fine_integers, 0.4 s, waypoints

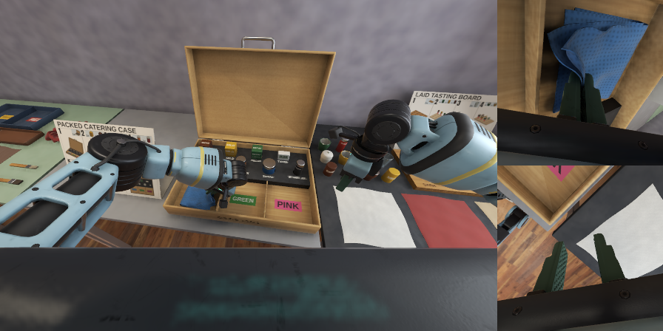R 379 -280 1035, 0 0 -100, 79 -62 0, 33. L 467 163 842, 16 59 -80, 11 79 60, 3. Base. Head 0 49. Camera 93 0 1437, 66 0 -75, 0 -100 0
37933,-28020,103521,28218,13724,-51,3297,46671,16308,84238,2358,28599,9531,268,0,0,0,15,8507

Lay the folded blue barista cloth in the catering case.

37936,-28018,103512,28201,13745,-59,3297,46755,16821,83732,2357,28599,9541,0,-9,-18,0,18,8505
